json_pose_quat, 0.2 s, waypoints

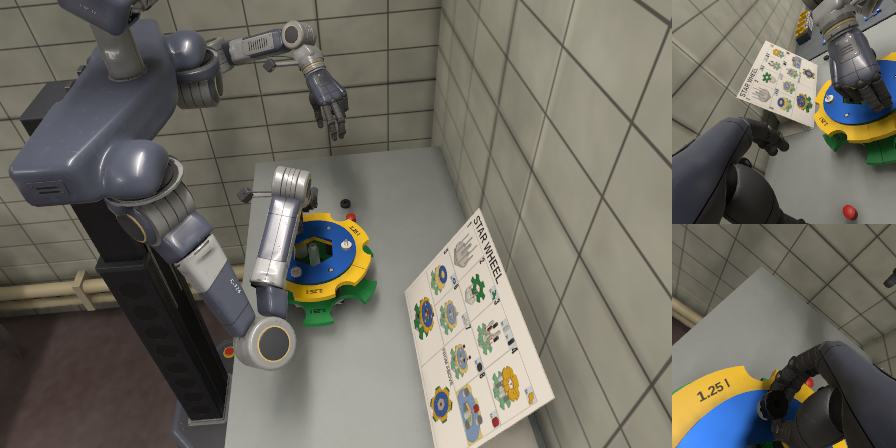R 282 28 167, -1 0 -100, 0 100 0, 18, tips 8 29 124, 25 63 126, 9 60 124, -11 43 56, -22 42 51. L 375 228 293, 8 -16 -98, -43 88 -18, 81, tips 15 2 125, 24 -91 125, 6 -96 125, -10 -40 66, -22 -39 60. Base. Camera 396 -831 974, -2 72 -69, 100 -4 -7
{"right": {"position": [0.282, 0.028, 0.167], "rotation": [0.003, 0.000, -1.000, 0.001], "gripper": 0.018, "thumb": [0.008, 0.029, 0.124], "index": [0.025, 0.063, 0.126], "middle": [0.009, 0.060, 0.124], "ring": [-0.011, 0.043, 0.056], "little": [-0.022, 0.042, 0.051]}, "left": {"position": [0.375, 0.228, 0.293], "rotation": [0.022, -0.226, 0.970, -0.090], "gripper": 0.081, "thumb": [0.015, 0.002, 0.125], "index": [0.024, -0.091, 0.125], "middle": [0.006, -0.096, 0.125], "ring": [-0.010, -0.040, 0.066], "little": [-0.022, -0.039, 0.060]}, "base": [0.000, 0.000, 0.000]}

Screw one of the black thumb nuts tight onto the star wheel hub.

{"right": {"position": [0.277, 0.027, 0.171], "rotation": [0.007, 0.039, -0.999, -0.001], "gripper": 0.037, "thumb": [0.012, 0.017, 0.123], "index": [0.026, 0.076, 0.125], "middle": [0.009, 0.074, 0.124], "ring": [-0.011, 0.041, 0.060], "little": [-0.021, 0.040, 0.054]}, "left": {"position": [0.384, 0.240, 0.204], "rotation": [0.015, -0.205, 0.976, -0.072], "gripper": 0.051, "thumb": [0.015, -0.015, 0.124], "index": [0.024, -0.082, 0.126], "middle": [0.006, -0.079, 0.125], "little": [-0.021, -0.039, 0.060]}}
